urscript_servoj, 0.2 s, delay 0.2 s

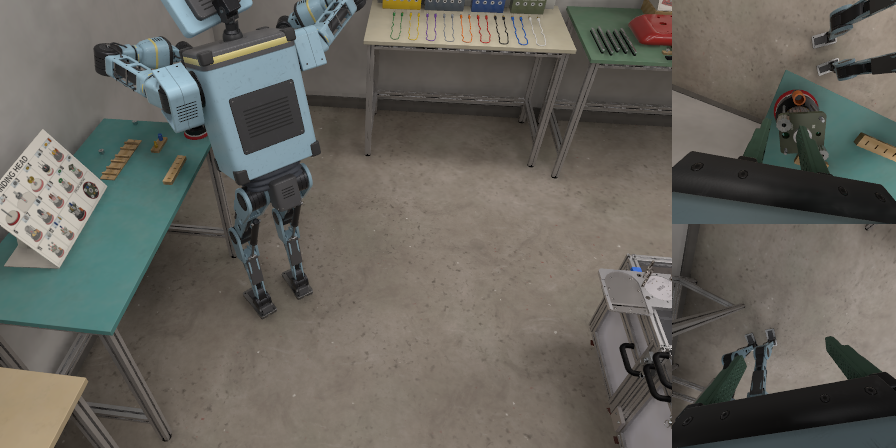R joints -12 117 19 135 98 -63 54, 330 -332 992, -1 1 -100, 0 -100 -1, 110. L joints 117 27 -106 114 -88 76 146, 400 80 967, 1 1 -100, -87 50 0, 36. Torso joints 468. Base. Camera -1572 639 2107, 61 -38 -70, -55 -84 -2
servoj([-0.2049, 2.0458, 0.3285, 2.3556, 1.7153, -1.1080, 0.9503]) # right
rq_move(0) # right
servoj([2.0503, 0.4630, -1.8474, 1.9906, -1.5294, 1.3317, 2.5490]) # left
rq_move(172) # left
set_torso([0.468])
set_base([0.000, 0.000, 0.0000])

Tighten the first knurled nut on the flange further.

servoj([-0.2090, 2.0471, 0.3286, 2.3544, 1.7143, -1.1057, 0.9503]) # right
servoj([2.0466, 0.4570, -1.8706, 1.9860, -1.5392, 1.3095, 2.5514]) # left
set_base([0.000, 0.000, 0.0001])
